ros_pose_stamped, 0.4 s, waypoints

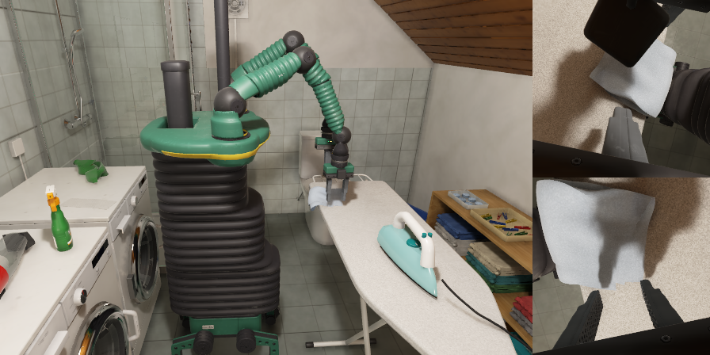R 475 -100 920, 0 1 -100, 100 7 0, 52. L 468 45 985, 0 -14 -99, -100 -2 0, 0. Base. Camera 117 -1337 1524, 5 92 -38, 100 -6 0
right_pose: {position: {x: 0.4746, y: -0.0996, z: 0.9203}, orientation: {x: -0.682, y: -0.732, z: -0.004, w: 0.001}}
right_gripper: {position: 0.0518}
left_pose: {position: {x: 0.4677, y: 0.0451, z: 0.9846}, orientation: {x: 0.712, y: -0.698, z: 0.051, w: 0.051}}
left_gripper: {position: 0.0000}
base: {forward: 0.0000, left: 0.0000, turn_left: 0.000}

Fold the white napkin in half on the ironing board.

right_pose: {position: {x: 0.4752, y: -0.1002, z: 0.8967}, orientation: {x: -0.683, y: -0.731, z: -0.001, w: 0.000}}
left_pose: {position: {x: 0.4678, y: 0.0450, z: 0.9845}, orientation: {x: 0.712, y: -0.698, z: 0.050, w: 0.052}}
